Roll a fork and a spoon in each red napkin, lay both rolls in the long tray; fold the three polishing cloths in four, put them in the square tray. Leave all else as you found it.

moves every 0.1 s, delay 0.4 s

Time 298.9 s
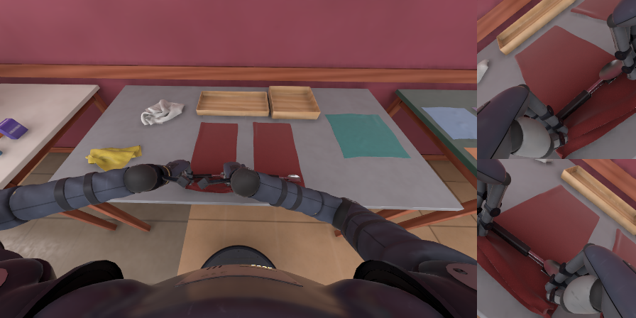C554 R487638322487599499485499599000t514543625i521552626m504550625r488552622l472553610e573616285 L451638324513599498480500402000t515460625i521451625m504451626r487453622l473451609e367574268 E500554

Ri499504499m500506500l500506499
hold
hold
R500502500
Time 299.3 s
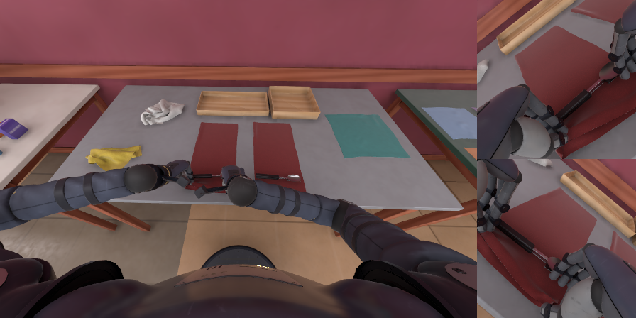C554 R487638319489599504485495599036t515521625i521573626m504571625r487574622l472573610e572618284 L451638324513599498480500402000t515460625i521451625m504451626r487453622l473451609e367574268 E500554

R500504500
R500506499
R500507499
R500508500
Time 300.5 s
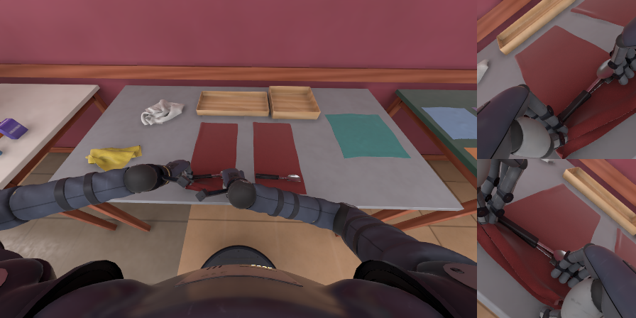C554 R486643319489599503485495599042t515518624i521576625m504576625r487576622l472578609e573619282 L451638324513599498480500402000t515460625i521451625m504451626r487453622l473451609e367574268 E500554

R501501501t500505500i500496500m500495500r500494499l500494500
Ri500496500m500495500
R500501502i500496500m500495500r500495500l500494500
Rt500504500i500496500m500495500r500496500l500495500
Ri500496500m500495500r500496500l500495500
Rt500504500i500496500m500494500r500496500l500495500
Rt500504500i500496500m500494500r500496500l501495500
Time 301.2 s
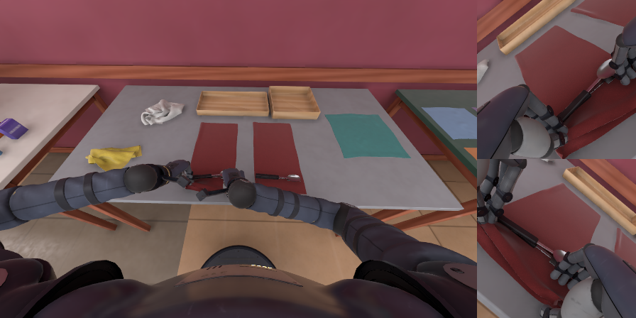C554 R487643319489599503485495599036t515521624i521572625m504572625r487571621l472573609e573619282 L451638324513599498480500402000t515460625i521451625m504451626r487453622l473451609e367574268 E500554

Rt500504500i500496500m500494500r500496500l501495500
Rt500504500i500496500m500494500r500496500l500495500
Rt500505500i500496500m500495500r500496500l500495500
Rt500505500i500495500m500495500r500496500l500495500
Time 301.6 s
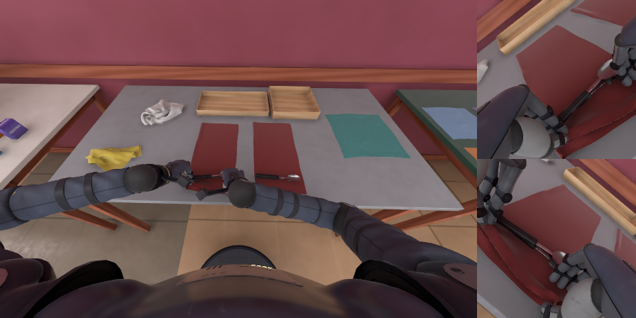C554 R486643320489599503485495599027t515524624i521567625m504566626r487566621l472566609e573619282 L451638324513599498480500402000t515460625i521451625m504451626r487453622l473451609e367574268 E500554

Rt500505500i500495500m500495500r500496500l500495500
Rt500505500i500495500m500495500r500496500l500495500
Rt500505500i500495500m500495500r500496500l500495500
Rt500505500i500495500m500495500r500496500l500495500
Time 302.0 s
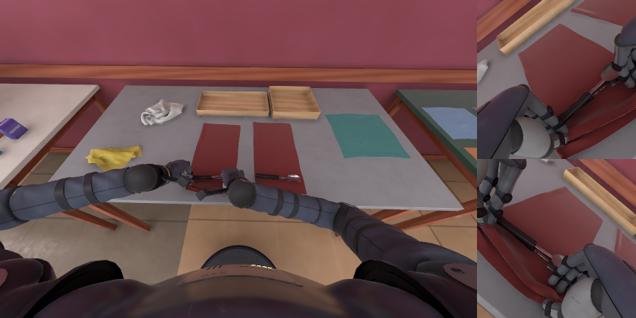C554 R486643320489599504485495599016t515529624i521562625m504558625r487561621l472560609e573619282 L451638324513599498480500402000t515460625i521451625m504451626r487453622l473451609e367574268 E500554

Rt500505500i500495500m500495500r500495500l500495500
Rt499505500i500495500m500496500r500495500
Rt499506500i500494499r500495500
Rt500508499i500494498r500496500
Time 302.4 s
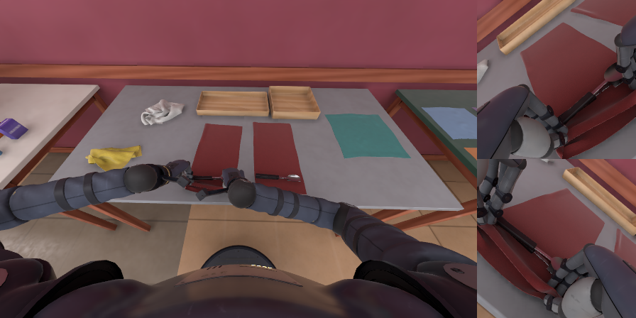C554 R486643320489599504485495599004t515535624i521556625m504552625r487556621l472553609e573619282 L451638324513599498480500402000t515460625i521451625m504451626r487453622l473451609e367574268 E500554

R501501500t500506498i500496498 Lt501485495i499508497m500506497
R501498500t500512496i499493498m500496499 L500499501t502480493i499510496m500507497
R501495501t501518493i499490496m501494497 L500498502t502480492m500507496
R501492502t501521492i499488496 L501497502
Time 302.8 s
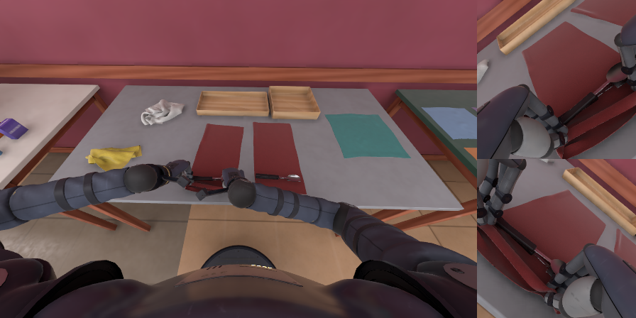C554 R486643320489599504485495599000t515538626i521552626m504548626r487550622l472549609e573618282 L451638324513599498480500402000t515460625i521451625m504451626r487453622l473451609e367574268 E500554

R501490502499500501500 L501496502
R501490503498500501500 L500496502
R501490504498500501500t501521492i497488495m500493496 L500496501
R501490504497500501500 L500496501
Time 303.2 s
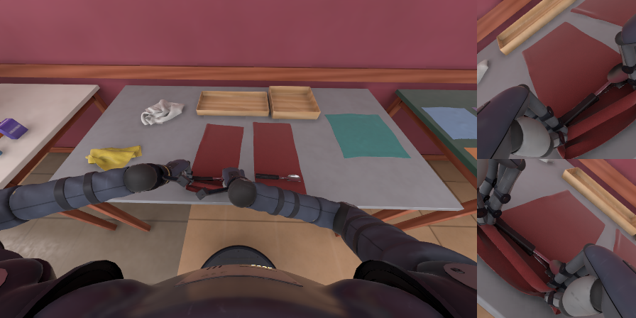C554 R487642320489599503485495599000t516539625i521551626m504548626r487547621l472548609e573618283 L451638324513599497480500402000t515460625i520451625m503451626r487453622l473451609e367574268 E500554

R501491503497500501500 L501497501
R501494502498500501500e502495505 L501498501
R501496501e503496503 L500499501
hold
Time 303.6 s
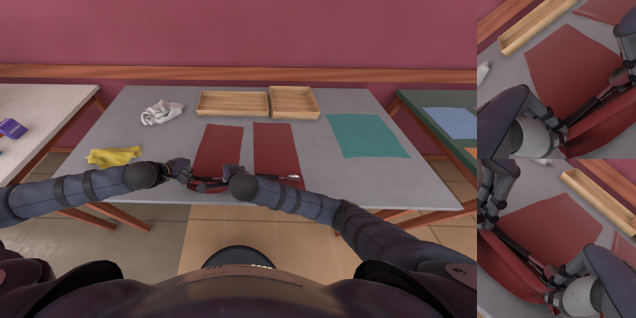C554 R487638321488599501485497599000t516539625i522550626m504548626r487547621l472548609e573617284 L451636325513599498480500402000t515459625i520451625m503452626r487453622l473451609e367574269 E500554

hold
hold
hold
hold
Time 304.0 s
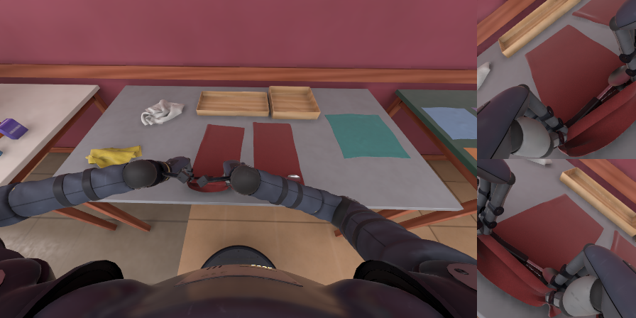C554 R487635322486599498485500599000t515540625i520551626m503548626r487547621l472548609e573616286 L451635326513599498480500402000t515459625i521451625m503451626r487453622l473451609e367573269 E500554

hold
hold
hold
hold
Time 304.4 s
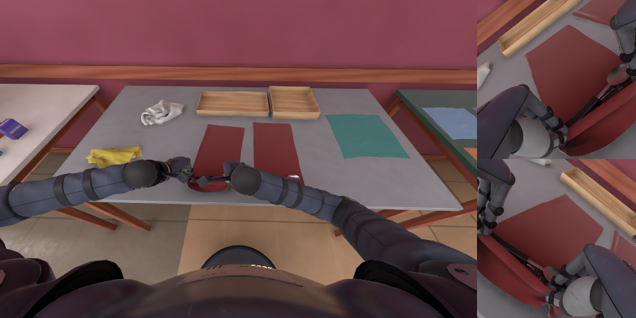C554 R487635322486599498485500599000t515540625i520551626m503548626r487547621l472548609e573616286 L451635326513599498480500402000t515459625i521451625m503451626r487453622l473451609e367574269 E500554

hold
hold
hold
Lt502482493
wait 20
R501498504498501500500 L500499503498501500500
R502497508496502501500 L500497508496502500500
R502496511494503501500 L500495512494503500500
R502495513493503500500 L500495514493503501500
R502495514493503500500 L500495515493503501500
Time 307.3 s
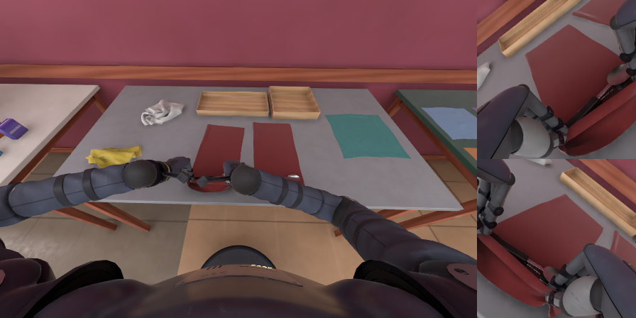C554 R487635322486599498485500599000t515540625i520551626m503548626r487547621l472548609e573616286 L451635326513599498480500402000t515459624i521451625m503451626r487453622l473451609e367574269 E500554

R502496514493503500500 L501496515493503500500
R502498514492502501500 L501497515493502500500e507495516
R502500514492500501500 L500499515492501501500
R503500515492500501500 L500501515492500501500
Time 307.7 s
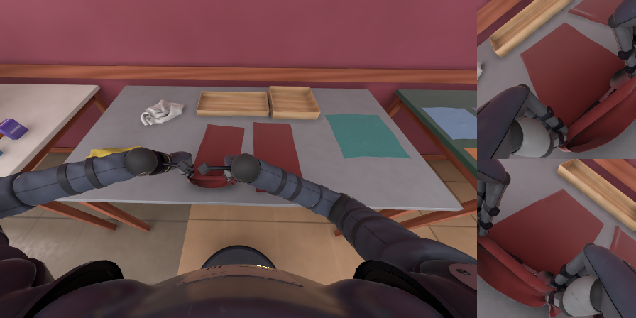C554 R488634326485598490489508599000t515540625i520551626m503548626r487547621l472548609e571615288 L451634330513599489476492403000t515459624i521451625m503451626r487453622l473451609e369572273 E500554

R503501516492500501500 L501501515492500501500
R502503515493500500500e499491510 L501502515492500501500
R502503514493500500500e502488512 L500503515493500501500
R503505514494500501500e503488511 L500505515494500501500
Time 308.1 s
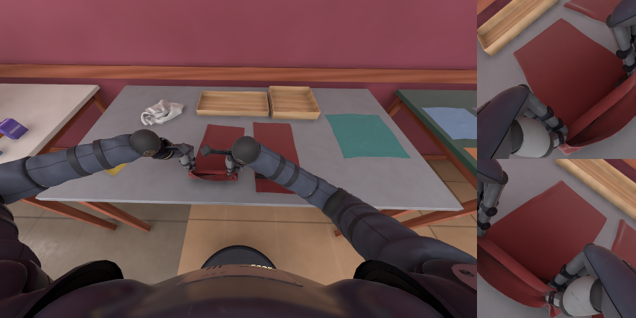C554 R488632332484596479492520598000t515540625i520551626m503548626r487547621l472548609e568613292 L452632336512597477473481406000t515459624i521451625m503451626r487453622l473451609e372571280 E500554

R503506514494500501500e502491508 L500507514494500501500
R503507513494500501500 L500507513494500501500
R503507512495500500500 L500507513495500501500
R502506510496500500500 L499506510496500501500
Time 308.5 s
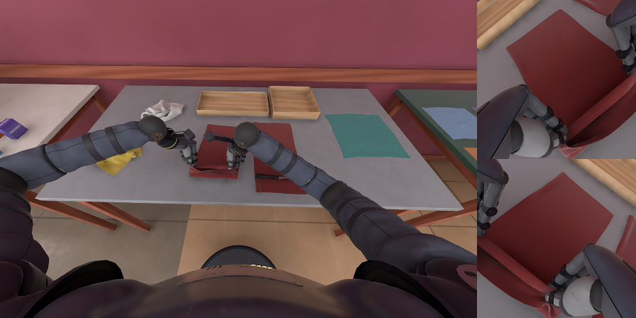C554 R489633338483593468492531595000t515540625i520551626m503548626r487547621l472548609e567609296 L452633342511593465473469409000t515459624i521451625m503451626r487453622l473451609e377571287 E500554

R502504507 L499504506
hold
R502500500500500500500 L499500501
hold
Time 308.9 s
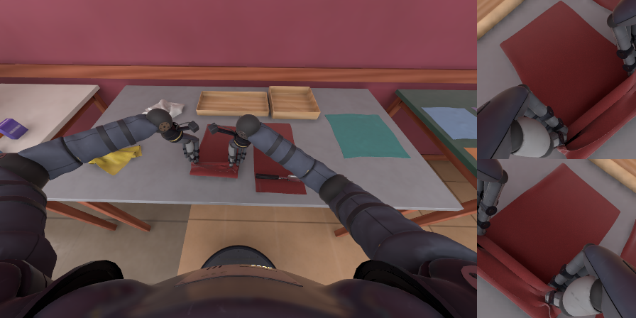C554 R490636344482590459491540591000t515540625i520551626m503548626r487547621l472548609e566606299 L453636348510590457473461412000t515459624i521451625m503451626r487453622l473451609e382573293 E500554

hold
hold
hold
hold
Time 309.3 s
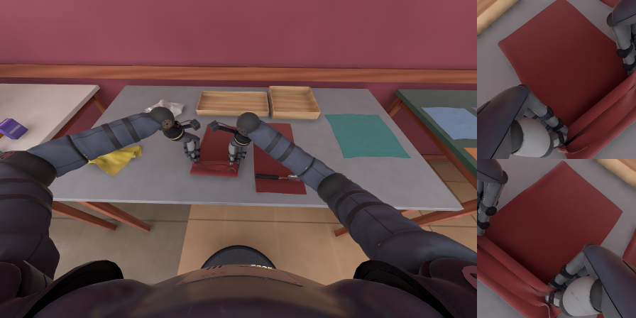C554 R490637346482589458491541591000t515540625i520551626m503548626r487547621l472548609e566605300 L453637350510589455474459413000t515459624i521451625m503451626r487453622l473451609e384573295 E500554

hold
R501503500 L498503500
R501506500 L498505500
R501508500 L499507499
R502508499 L499509499
R502508498 L498509498
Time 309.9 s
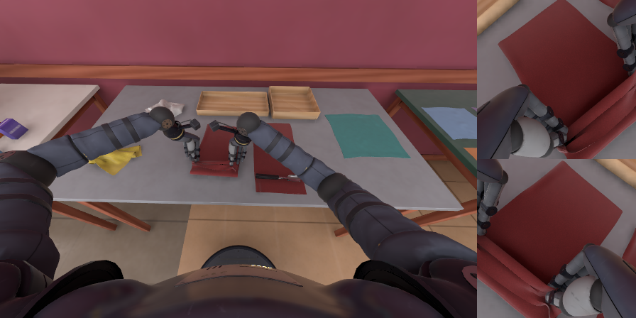C554 R490637346482589458491541591000t515540625i520551626m503548626r487547621l472548609e566605300 L453637350510589455474459413000t515459624i521451625m503451626r487453622l473451609e384573295 E500554

R501508497 L498509497
R501507497i500487495 L498507497
R501505498 L499504498
L499502499
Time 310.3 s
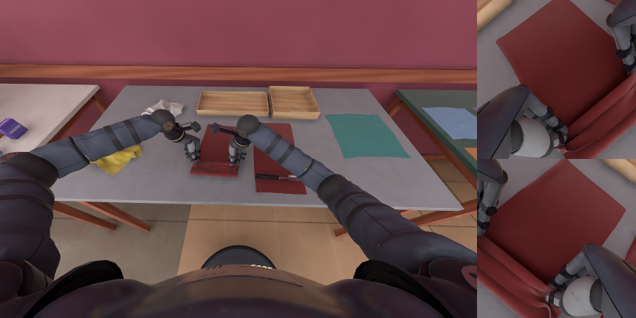C554 R490640345482589457491542590000t515540625i520551626m503548626r487547621l472548609e566606299 L453640350510589455474459413000t515459624i521451625m503451626r487453622l473451609e384574294 E500554

hold
hold
hold
hold
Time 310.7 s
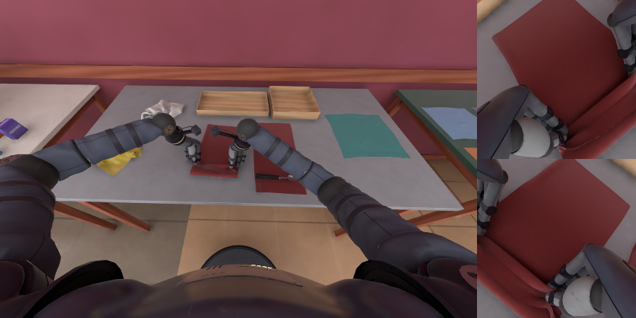C554 R490642344482589457491542590000t515540625i521551626m503548626r487547621l472548609e566607298 L453642349510589455474459413000t515459624i521451625m503451626r487453622l473451609e384575294 E500554

Rt501516494i499491497m501496498r500502500l500503500 Lt502486494i500507497m502504497r500498500l499498500
Rt501505497i500500499m501504499r500508501l499508501 Lt501497498i500496501m501496499r500492500l498492501
Rt500495499i500508500m501511499r500510500l500510500 Lt500507500i500491501m501488500r500488500l499489500
Rt500492500i500512501m501513500r500513500l500512500 L499501499t500509500i501488500m500490500l500486500
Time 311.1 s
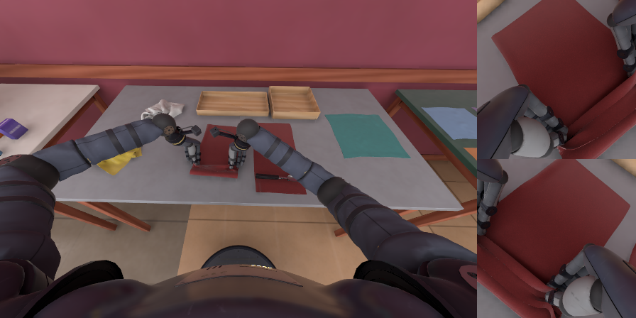C554 R490642344482589457491542590000t515540625i521551626m503548626r487547621l472548609e566608298 L453642349510589455474459413000t515459624i521451625m503451626r487453622l473451609e384576294 E500554

Rt500491500i500515500m500510500r500508500l501507500 Li500489500m500492500r500492500l501492499
Rt500495500i500505499r500506500l501505500 Li500492499m500494500
Rt500499500m500504501r500504501 L500501500499500500500i500496500m500494501
Ri500498499r500504501 Li500499500r500498500
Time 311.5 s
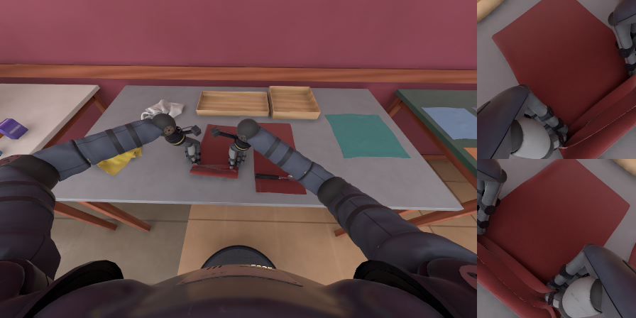C554 R490642344482589457491542590000t515539624i521553626m504553625r487554622l472555610e566608297 L452642349509589455474459413000t514460624i521449626m504447625r487446622l471444610e384575294 E500554

Lm500495502r500498500
Ri500499500r500504501 Lr500497500
R500502500m500503502 Lm500495502
Lm500494502r500498501
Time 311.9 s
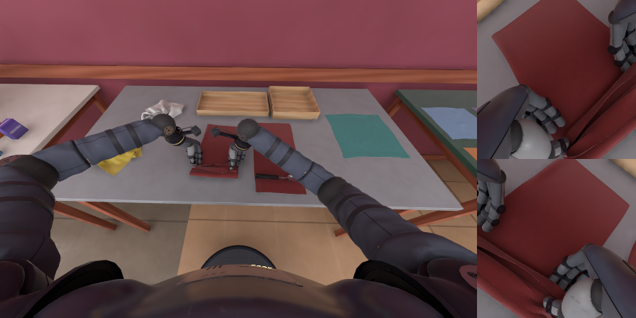C554 R490642345482589458491541591015t515531624i521563625m504561624r488561621l473564609e566607298 L452642348509589455474459413013t515467624i521438626m504440624r487439621l472436609e384576294 E500554

hold
hold
R500499501500500500500m499503501r499503501 L500498501501500500500m499494503
R500494502501500500500 L501494502502500500500
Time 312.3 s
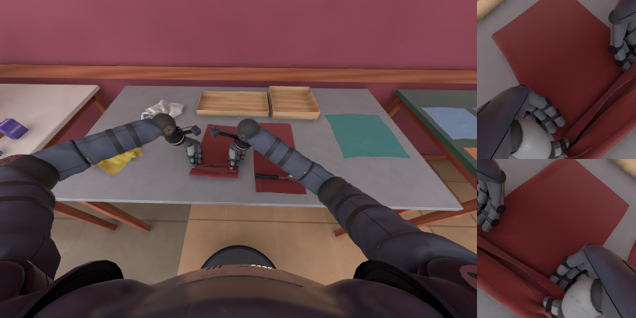C554 R490642345482589458491541591014t515532624i521562625m504561625r488562621l473564609e566607298 L452642349509589455474458413014t515468624i521438626m504440624r488438621l472436609e384575294 E500554

R500489503503500500500 L501489503503500499500r500501500
R501486502505500500500m500499500r500498500 L501485503504500499500m500501500
R500486498508500499500m501498499 L500485499507500499500m500504498
R498486495511500499500 L500487495511500499500
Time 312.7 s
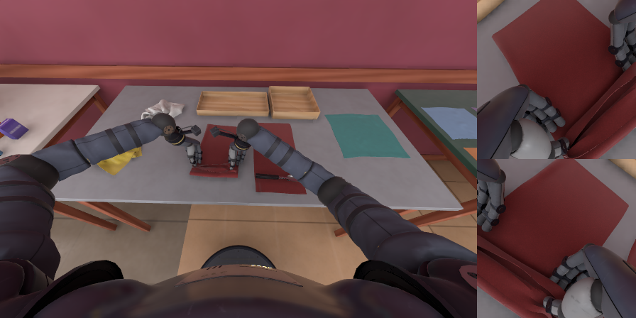C554 R490642345482589458491541591015t515532624i521561625m504562626r488563622l473564609e566607298 L452642349509589455474459413015t515468624i521438626m504437625r488437622l472436609e384575294 E500554

R497487493512500499500 L501488493513500499500m500503499
R498489493513500499500 L501488493513500499500
R499492495510500499500 L501491494510500499500
R499495496506500499500 L501495496507500499500
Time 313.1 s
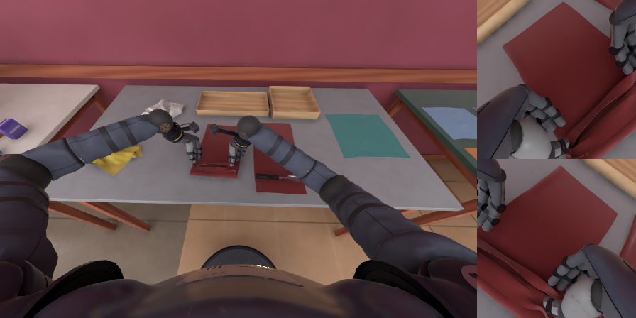C554 R490636345483592465491534594015t515532624i521561625m504563626r487563622l473564609e567606298 L453636349510592462474466410016t515468624i521438626m504435627r488438622l472436609e381573292 E500554

R499498498503500500500 L500498498
Le499496500
hold
hold
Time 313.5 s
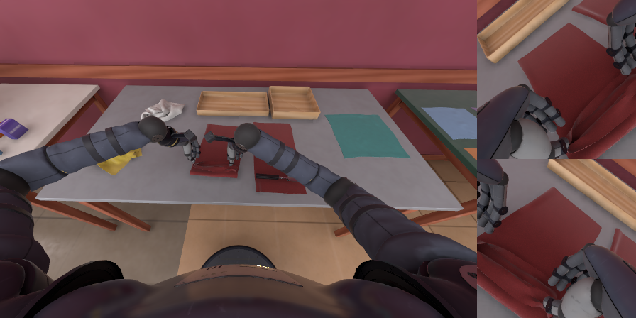C554 R490632344484597482492517598015t515532624i521561625m504562625r487563622l473564609e570607297 L453631347511597480473483405014t515468624i521438626m504438626r488438622l472436609e376572286 E500554

R500500498503500500500t500496500i500505500m500504500r500504500l500505500 L501501498502499499500t500505500i500496500m500496500r500496500l500495500
R499500496505501501500t500487500i500513500m500512500r500510500l500513500 L502501495505499498500t500513500i500487500m500487500r500490500l500488500
R498501493507501502500t500480500i500520500m500519500r500517500l499517500 L503501492507499497500t500520500i500480500m501484500r500483500l500484501
R497502492509501502500r501512500l500515500 L503501491508498496500m500484500r500487500l501487500
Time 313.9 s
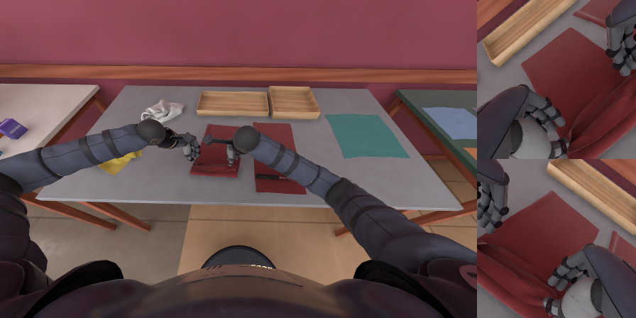C554 R489631343484598485492514599015t515532624i521561625m504562625r487563622l473564609e570607297 L453631347512598483473486405014t515468624i521438626m504438625r488438622l472436609e375571285 E500554

R497502491509502502500m500509500r500510499 L503502490509498496500m500491500r500490500l501492500
R497502492509502502500 L503502491509498497500l500495499
R498506493509501501500r500503500e507505492 L502505492508498497500
R499509493508500501500 L501508493508499498500
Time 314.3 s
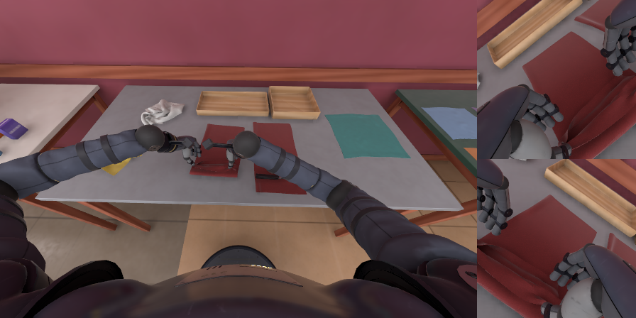C554 R489631342483598492493507599039t515520625i521574625m504574625r487573622l472576610e571609295 L454631345515598489474493404039t515480624i521426626m504427626r488427622l472425610e373572282 E500554

R500508494505500500500 L501508494506500499500
R500505496503500500500 L501505496503500499500
R500503499502500500500 L500503499
R500501500
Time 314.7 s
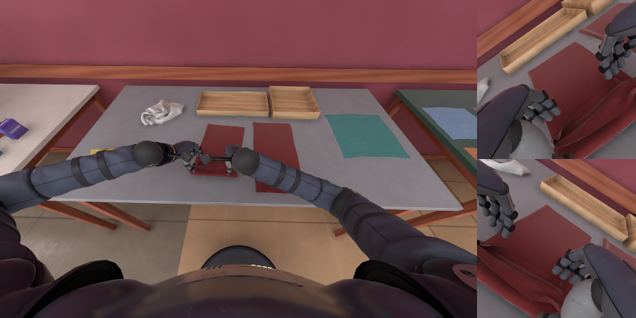C554 R487633339480598507495492600056t515511624i521582625m504583625r487583621l473585610e573612291 L455633342520598503477507403056t514489624i521418626m504418626r487418622l472416609e371575276 E500554

hold
hold
R500503500 L500502500
R500506500 L500505500
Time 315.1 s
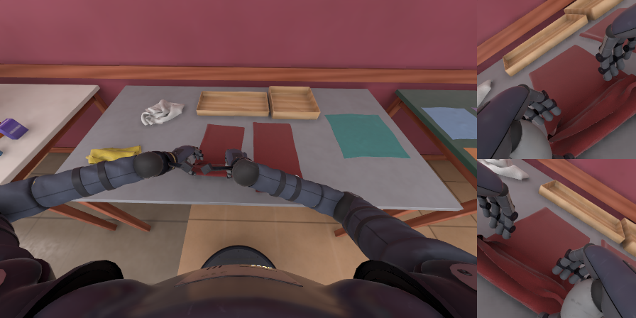C554 R487635337480597513495486599056t515511624i521582625m504583625r488583622l473585610e575614288 L456635340522597509478514403056t514489624i521418626m504418626r487418622l472415609e370577273 E500554

R500508500 L500509500
R500509500 L500510500
R500511500 L500510499
R500510500 L500510499
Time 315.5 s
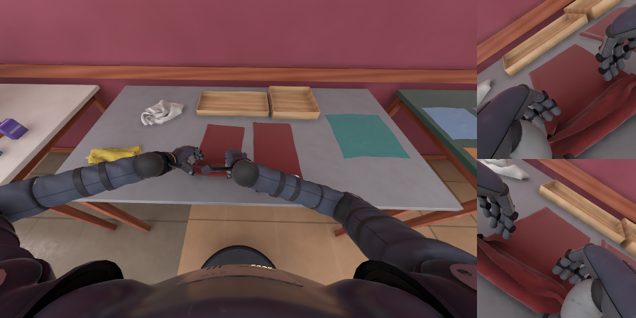C554 R487636337480597513495486599056t515511624i521582625m504583625r488583622l473585610e575614288 L456636340522597509478513403056t514489624i521418626m504418626r487418622l472415609e370577273 E500554

R500507499 L500508500
R501505500 L500505500
L500502500501500500500
hold
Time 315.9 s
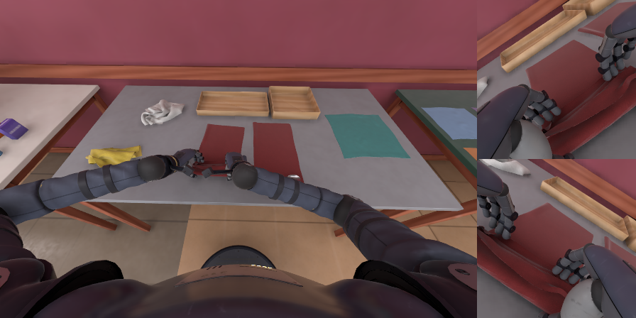C554 R487641337480597512495486599056t515511624i521582625m504583625r488583622l473585610e575615287 L455640340522597508478513403056t514489624i521418626m504418626r487418622l472415609e371579273 E500554

R500500500
hold
hold
hold
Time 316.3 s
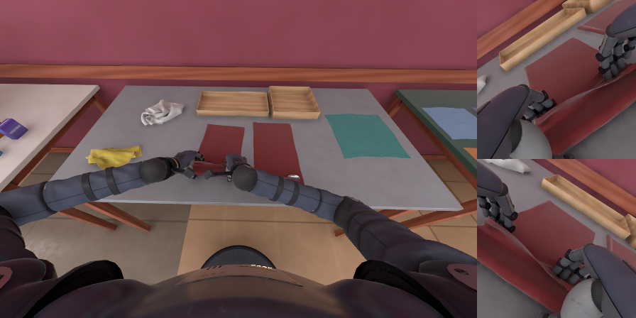C554 R487642337480597512495486599056t515511624i521582625m504583625r488583622l473585610e575615286 L455642340522597509478514404056t514489624i521418626m504418626r487418622l472415609e371580273 E500554

hold
R500500500499500500500t500505500i500496500m500496500r500496500l500497500 L500500500499500500500t501494501i500504500m500505500r500504500l500506500
Ri500495500m500495500r500495500 Li500505500r500505500l500507500
R500501500499500500500t500505500i500495500m500495500r500495500l500497500 L501500500498500500500t500494500i500505500m500505500r500505500l500506500
R500501500498500500500t500504500i500495500m500495500r500495500l500497500 L501501500t500496500i500505500m500506500r500505500l500506500
Rt500504500i500495500m500495500r500495500l500497500 L500501500499500501500t500496500i500506500m500506500r500505500l500506500
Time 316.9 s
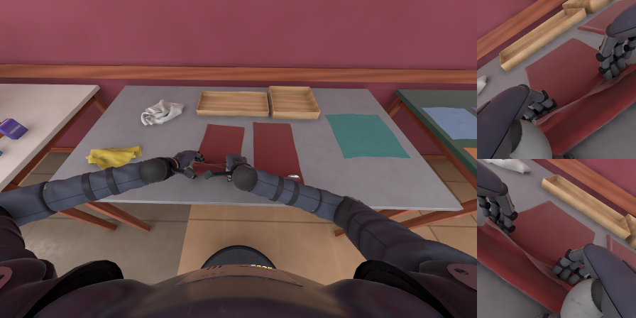C554 R487642337480597512495486599056t515511624i521582625m504583625r488583622l473585610e575615286 L455642340522597509478514404056t515489624i521418626m504418626r487418622l472415609e371580272 E500554

R500500500499500500500t500504500i500495500m500495500r500495500l500497500 L500501500499500501500t500496500i500506500m500506500r500506500l500506500
Rt500504500i500495500m500495500r500494500l500497500 L500500500499500500500t500495500i500506500m500506500r500506500l500506500
Rt500504500i500495500m500495500r500494500l500497500 Lt500495500i500506500m500506500r500506500l500505500
Rt500504500i500495500m500495500r500494500l500497500 Lt500495500i500506500m500506500r500506500l500505500
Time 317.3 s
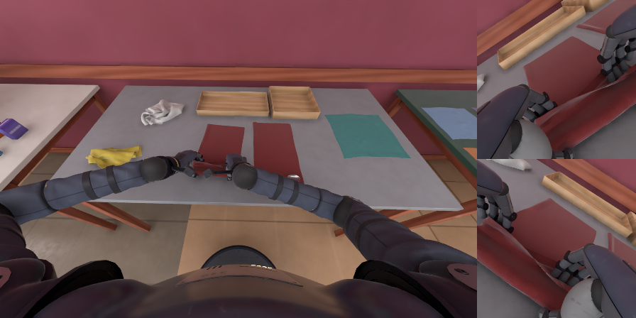C554 R487643337480598510495489599043t515517625i521575625m504576625r488576622l473580610e575615286 L456643340521597507478512403042t515482625i521424626m504426626r488424622l472425609e371580273 E500554

Rt500505500i500495500m500495500r500494500l500497500 Lt500494500i500506500m500506500r500506500l500505500
R500501500t499505500i500495500m500495500r500494500l500497500 Lt500500499i500506500m500506500r500506500l501505500
Rt499505500i500495500m500495500r500494500l500496500 Li500507499m500506499r500506500l501505500
Rt500505500i500495500m500495500r500494500l500496500 Li500508499m500507499r500506500l500504500
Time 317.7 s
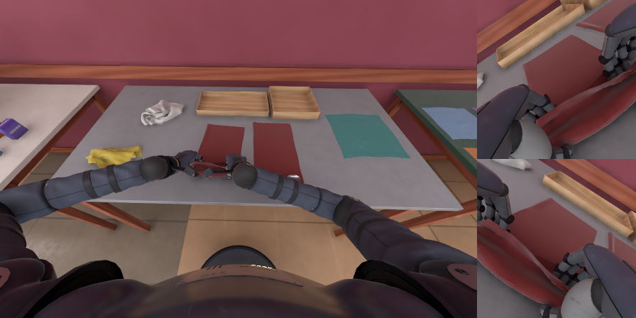C554 R487643337480598509495489599032t515522625i521569625m504569625r488569622l472576610e575615286 L456643340521598506478511403029t515477625i521432626m504433626r488432622l472432609e372580274 E500554

Rt500505500i500495500m499496500r500499499l500496500 Lt500498499i500502499m500502499r500506499l500505500
Rt500505500i500495500m499496500l500495500 Lt500492499i500501499m500501499
Rt500505500i500495500m500496500l500495500 Lt500489499i500502499m500502499l500503500
Rt500506500i500495500m500495500l500494500
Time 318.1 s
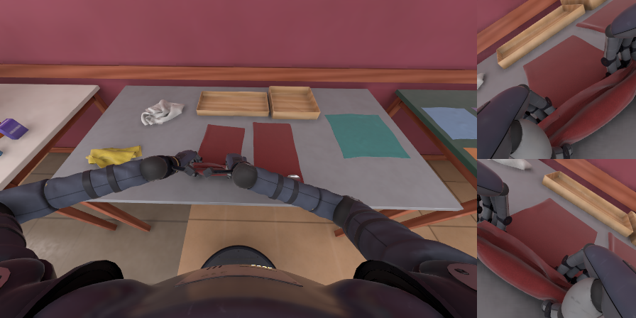C554 R487643337480598509495489599020t515528625i521563625m505563625r488562622l472572610e575615286 L455643340521598506478511403023t516477624i521439626m504439626r488440622l473438609e372580274 E500554

Rt500507500i500494500m500494500l500494500
Rt500508499i500493499m500494499l500494500 Lt500490498i499504499m501505499l500501500
R500502500499500500500t500504499i500492499m500498499l500494500 Ll500502500
Rt500509497i500495498m500496498r500501500l500490499
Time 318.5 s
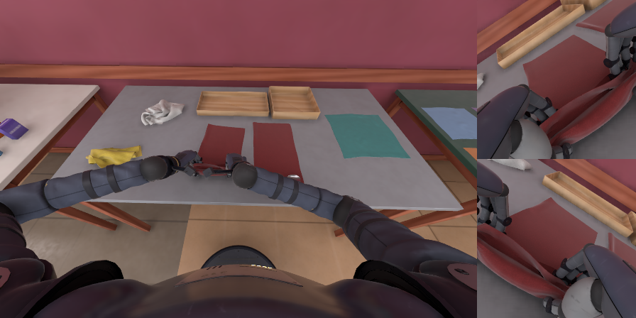C554 R487643337480598510495489599012t515532625i521557626m504560626r488562621l472566610e575615286 L455643340521598506478511403021t516476625i521441625m504439626r487443622l472443609e372580274 E500554

Rt500514496i500493497m500496498l501491499 Lt500491498
Rt501515496 Li500502500
Lr500502499
Rt501514496i499492497m500496499
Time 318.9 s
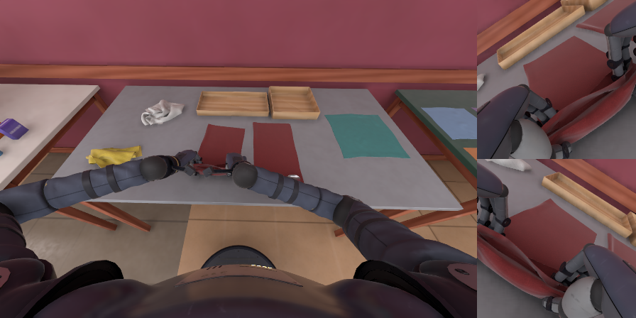C554 R487642338480597510495489599009t515532626i521554627m504557626r488562621l472558610e575615287 L456642341521598506478511403017t516473624i521443624m504441626r487443621l472445609e371580274 E500554

Rt501515496i498491497 L499507499498500500500m500505499
hold
Ll500501500
L498507499t499495499i500501500m500505499
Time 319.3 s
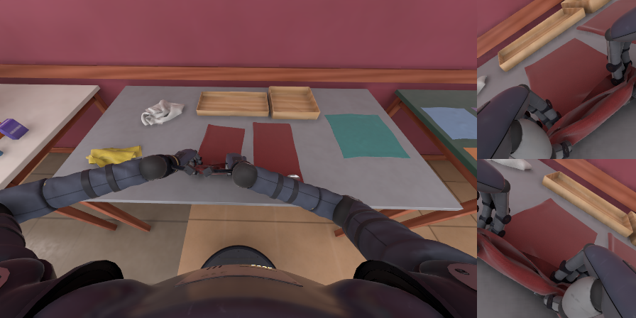C554 R487642338480598509495489599006t515535625i522556626m504557625r487563621l473550609e574615287 L456641341521597507477512403015t516472624i520445624m505439626r487443621l472445609e371580274 E500554

R499502500
Lt499495499
L499508499t500495499i500501500m499502501
R500503501t500511496 Lr500499501l500501500
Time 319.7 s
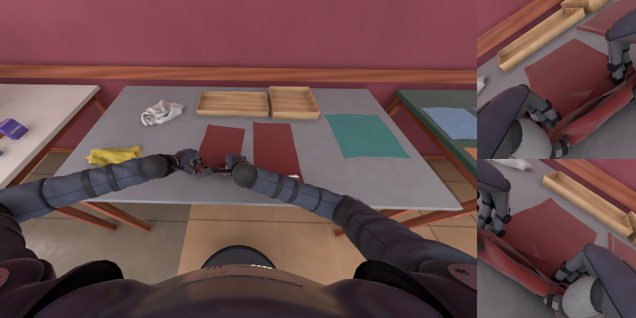C554 R487642338480598509495489599006t516535626i521557627m504556625r487563621l473550609e574615287 L456641341521597507477512403010t516469623i520445624m505441625r487444621l472446609e371580274 E500554

Rt500511496i500490497m500498500 Li500503499m500501500
L501501500t499495499i500505499m500502499l500502500
Lt500493498m500503499r500501500
Rl500499500 Lt500492498i500506498
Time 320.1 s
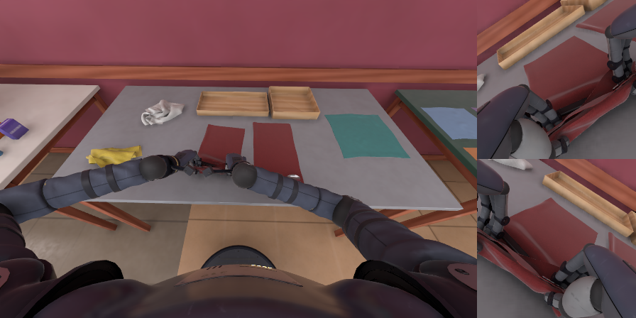C554 R487642337480598509495490599001t516539625i520555626m504554624r487563621l473550609e574615287 L455642341521598506477511403007t516466623i521444625m504445625r487444621l472446609e371580274 E500554

Rm500498499
Lr500501500
hold
hold
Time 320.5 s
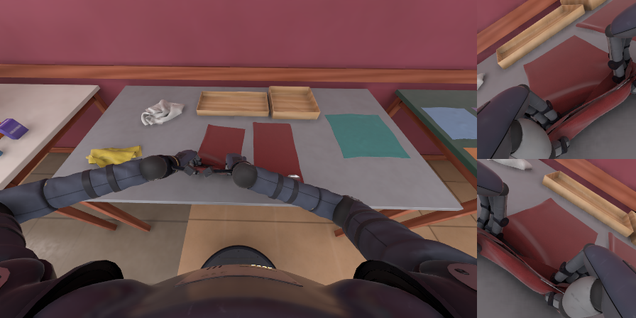C554 R487642338480598509495490599000t515539624i521554627m504553625r487563621l473550609e575615286 L455642341521598506477511403007t516467623i521445625m504446625r487444621l472448609e371580274 E500554

R500500500498500500500 L500500501499500500500r500501499
R500498501496500500500 L500498501496500500500
R501496503494500501500 L500496503494500501500l501501500
R501495504492500501500i499491497 L501495504492500501500
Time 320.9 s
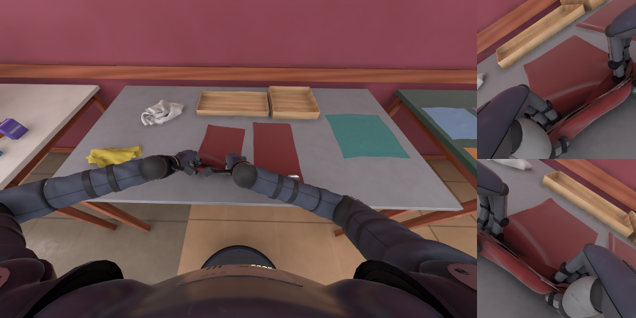C554 R487643338480598509495490599000t515539624i521554627m504553625r487563621l473549609e575615286 L455642341521598506477511403006t516467623i521445625m504446625r487445622l472448609e371580274 E500554

R501495504490500501500t500507498i499493498m501499500e497493511 L501495504490500501500
R500496504489500501500t500505499i499494498m501500500 L500497504488500501500e505490515
R500497504488500501500 L500498504488500501500
R501498504489500501500t500506498i500493498m500499500 L501498504489500501500
